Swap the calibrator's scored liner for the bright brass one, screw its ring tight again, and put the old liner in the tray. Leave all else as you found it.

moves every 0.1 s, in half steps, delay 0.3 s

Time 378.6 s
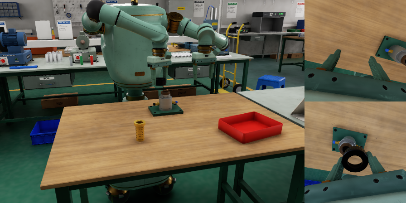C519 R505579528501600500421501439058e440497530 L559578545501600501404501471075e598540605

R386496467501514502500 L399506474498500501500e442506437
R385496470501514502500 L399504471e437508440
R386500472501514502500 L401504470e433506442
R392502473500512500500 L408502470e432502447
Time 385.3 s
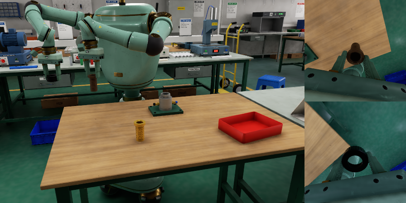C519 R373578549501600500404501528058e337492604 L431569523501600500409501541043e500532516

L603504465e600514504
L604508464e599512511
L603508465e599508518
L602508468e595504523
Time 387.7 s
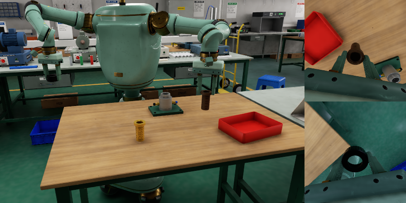C519 R373578549501600500404501528058e337492604 L556578481500600500409500541043e579518549

L575512477
L546508484
L521502492
hold
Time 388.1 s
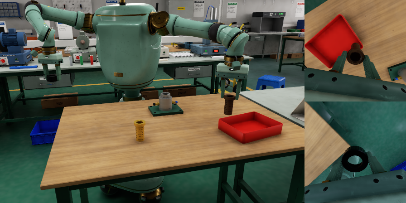C519 R373578549501600500404501528058e337492604 L577581474500600500409500541043e577522547

hold
hold
hold
hold
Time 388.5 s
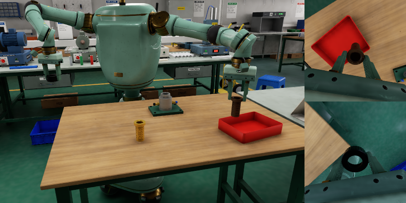C519 R373578549501600500404501528058e337492604 L581581473501600500409501541043e575524545

hold
L497496502
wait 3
L500514500
L500532500
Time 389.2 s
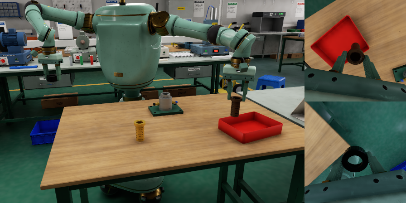C519 R373578549501600500404501528058e337492604 L581581473501600500409501541043e576524545

L498554501
L498566501
L500558500
L501540497
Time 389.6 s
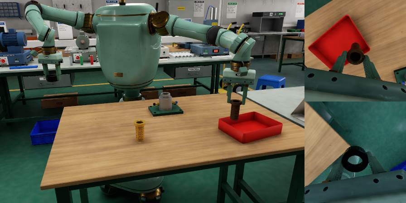C519 R373578549501600500404501528058e337492604 L581586473500600500409501541043e575526545

L501518497
L500506500500500500527
hold
hold
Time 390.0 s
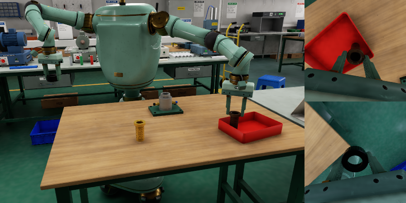C519 R373578549501600500404501528058e337492604 L580598472500600500409500541043e573531544

hold
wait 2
L498480501
L496458500
L477434497
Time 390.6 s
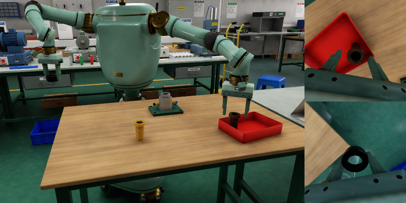C519 R373578549501600500404501528058e337492604 L581598472500600500409500541070e572532543

L454426492500500500510
L425446486
L400478484
L388498482
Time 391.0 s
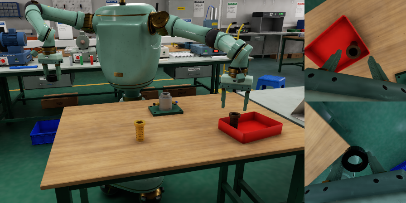C519 R373578549501600500404501528058e337492604 L577588472501600500409501541070e574529544

L386504483
L384506484
L383506483
L388506482
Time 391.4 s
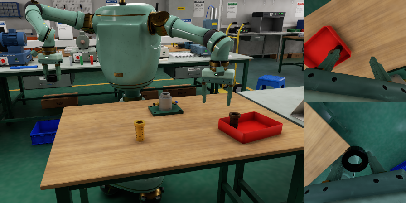C519 R373578549501600500404501528058e337492604 L557583468501600500409501541080e570530540

L391506480
L390506483
L385502486e430522464
L382500485e421518465
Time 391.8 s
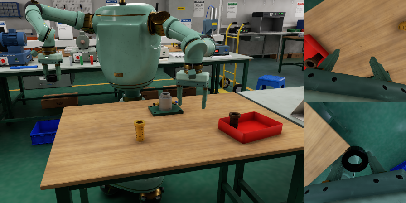C519 R373578549501600500404501528058e337492604 L533585465501600500409501541080e560535533

L382500481
L386502479
L394506481
L418502488
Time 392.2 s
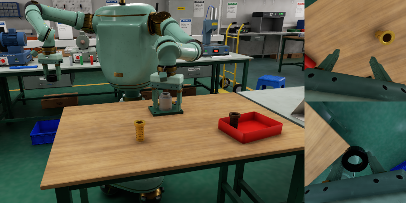C519 R373578549501600500404501528058e337492604 L512586461501600500409501541080e545539525

L445498493
L475496496
L493498500
hold
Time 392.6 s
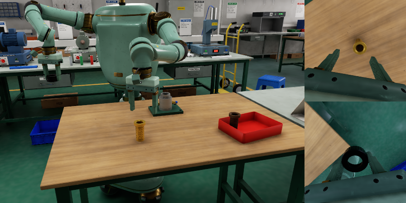C519 R373578549501600500404501528058e337492604 L489586457501600500409501541080e527539519

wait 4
L503500501
hold
hold
L501498502
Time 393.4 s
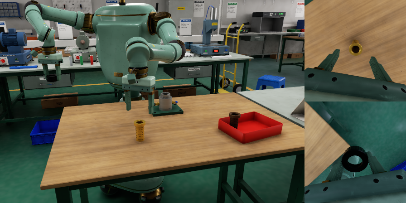C519 R373578549501600500404501528058e337492604 L487586457501600500409501541080e524539518

hold
L499504503
L498514501
L497528502
L499544503
L499546503500500500480
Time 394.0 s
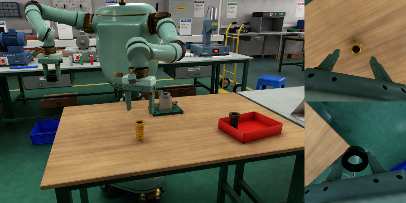C519 R373578549501600500404501528058e337492604 L488586457501600500409501541080e525539518

L500538500
L500524500
L503514501
hold
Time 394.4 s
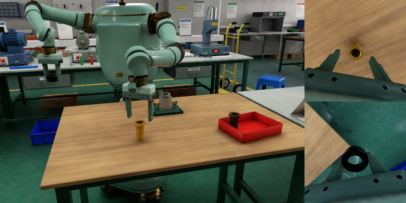C519 R373578549501600500404501528058e337492604 L487594457501600500409501541062e523542519

hold
hold
L500500500498500501472
hold
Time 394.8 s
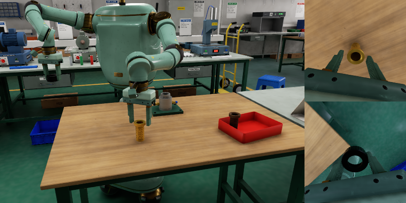C519 R373578549501600500404501528058e337492604 L487598457501600500409501541060e523543520

L501498502500500500500
hold
L499490503
L499478503
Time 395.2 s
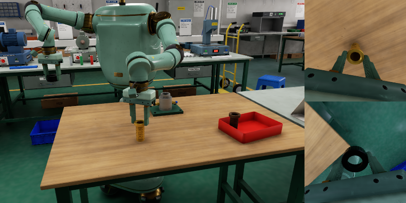C519 R373578549501600500404501528058e337492604 L487598457500600499409501541043e523543520

L502452508
L508426518
L511402526
L513392530
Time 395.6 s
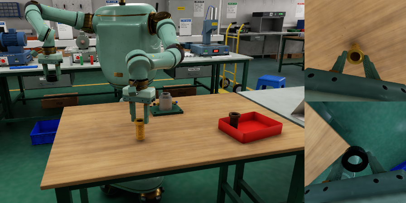C519 R373578549501600500404501528058e337492604 L487597457501600500409501541043e524543520

L511402526
L507426519
L503456512
L501478506
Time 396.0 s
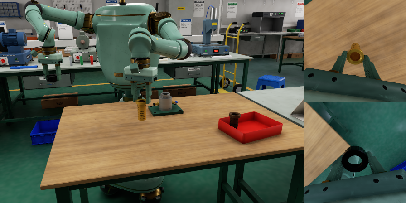C519 R373578549501600500404501528058e337492604 L490576463501600499409501541043e531537519

hold
hold
hold
B500501503
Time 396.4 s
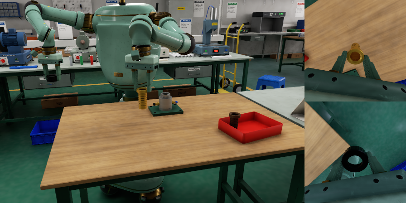C519 R373578549501600500404501528058e337492604 L490569465501600500409501541043e535532518

B498502512
B496504526
B494506540
B493509553
B491510563
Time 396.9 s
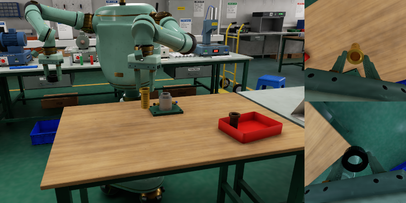C519 R376578547501600500403501526058e338492603 L494569465501600500408501539043e537532519

B490511570
B489512575
B489513577
B489513577
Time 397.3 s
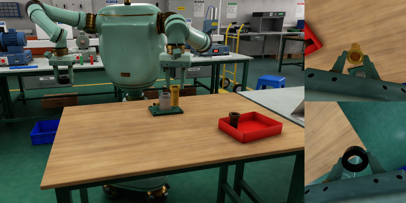C519 R395578535501600500401501510058e348492586 L526569474501600500403501524043e556532532

B490512573
B490510566
B492509556
B494508546
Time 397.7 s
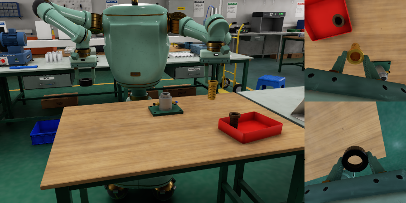C519 R421578525501600501400501491058e367492564 L561569490500600500400500504043e582532557

B495506533
B497503518
hold
hold
